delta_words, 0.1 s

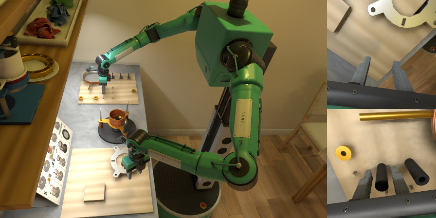R -256 974 1264, 0 100 0, -15 0 99, 36. L 3 883 590, 0 100 0, 78 0 62, 42. Base. Camera 1015, 9 65 76, 99 -14 0

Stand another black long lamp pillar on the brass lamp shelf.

R close 36 L right 0 B500500500
